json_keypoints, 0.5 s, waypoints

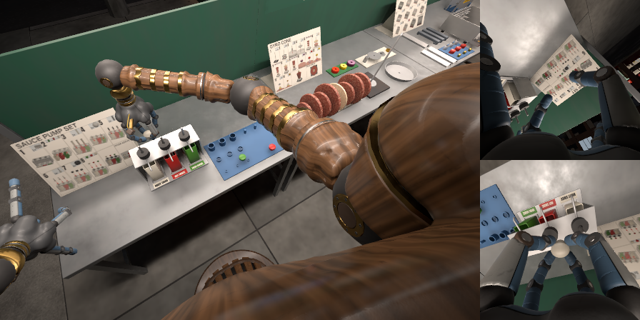R 751 49 1092, -1 0 -100, 88 48 -1, 32, tips 0 -25 178, 26 0 179, 0 26 179, -25 0 180. L 570 440 1082, 75 2 -66, -3 100 0, 57, tips 0 39 179, 146 0 158, 0 -38 179, -145 0 158. Base. Camera 97 -29 1773, 45 -25 -86, -48 -88 0
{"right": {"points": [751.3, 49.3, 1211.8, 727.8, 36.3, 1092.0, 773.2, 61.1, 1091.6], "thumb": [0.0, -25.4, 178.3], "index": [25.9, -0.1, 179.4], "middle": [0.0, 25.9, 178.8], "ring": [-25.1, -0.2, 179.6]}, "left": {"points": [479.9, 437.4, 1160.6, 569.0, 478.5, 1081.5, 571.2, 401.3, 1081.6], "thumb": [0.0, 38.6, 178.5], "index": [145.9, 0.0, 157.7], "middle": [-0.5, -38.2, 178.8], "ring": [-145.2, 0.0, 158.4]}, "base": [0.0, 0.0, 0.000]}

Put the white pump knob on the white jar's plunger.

{"right": {"points": [755.3, 108.6, 1191.9, 738.9, 99.0, 1072.0, 771.2, 117.5, 1071.8], "thumb": [0.0, -15.3, 173.1], "index": [6.9, 0.2, 169.7], "middle": [-0.1, 9.0, 170.8], "ring": [-6.1, -0.1, 169.8]}, "left": {"points": [479.8, 437.6, 1160.7, 569.0, 478.7, 1081.5, 571.1, 401.0, 1081.7], "thumb": [0.0, 38.8, 178.6], "index": [145.9, 0.0, 157.9], "middle": [-0.4, -38.6, 178.9], "ring": [-146.5, 0.0, 157.9]}}
